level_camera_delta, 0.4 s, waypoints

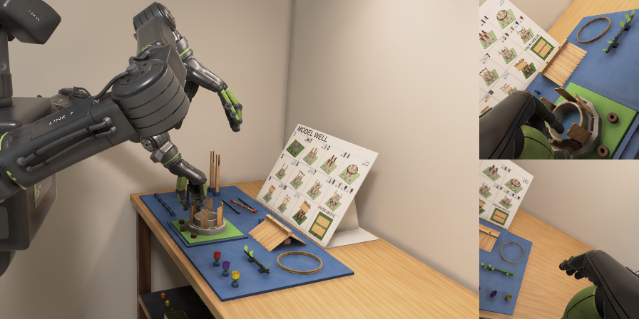R -60 209 1034, 0 100 0, 99 0 15, 96, tips 15 -12 123, 21 106 124, 4 106 125, -13 107 122, -28 104 102. L -114 519 1375, 3 100 0, -100 3 -1, 11, tips 15 -29 125, 15 -65 126, 6 -44 73, -10 -41 64, -22 -40 57. Base. Camera 601, 1 26 96, 100 -4 0

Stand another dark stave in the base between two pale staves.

R500500500t500500500 L499496501500500500499t500500500i500501500m499500501r500501502l501501503 B500500500
